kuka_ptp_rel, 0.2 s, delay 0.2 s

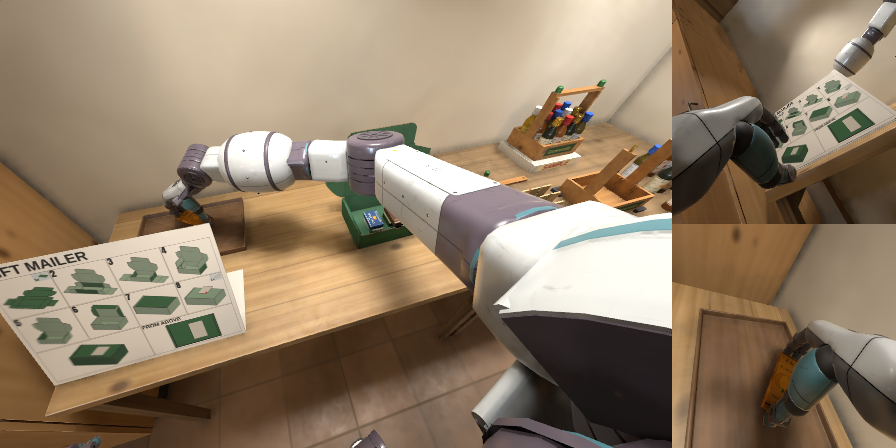R joints 91 22 -84 70 61 -45 20, 891 25 846, 2 2 -100, 83 56 3, 104, tips 22 -5 154, 29 120 155, 5 121 155. L joints -33 31 9 127 27 25 -1, 387 319 848, 85 -18 -50, -49 11 -86, 44, tips 21 -26 153, 30 -90 155, 6 -90 155. Torso joints 487. Base. Head -35 49. Camera 175 -45 1448, 53 -37 -76, -57 -82 0

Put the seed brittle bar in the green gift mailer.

R: PTP_REL {A1 0.01, A2 0.07, A3 0.00, A4 0.21, A5 -0.13, A6 -0.05, A7 0.18}
R: GRIP(89.5)
L: PTP_REL {A1 -0.09, A2 -0.01, A3 0.02, A4 0.03, A5 -0.02, A6 0.10, A7 0.00}
L: GRIP(43.9)
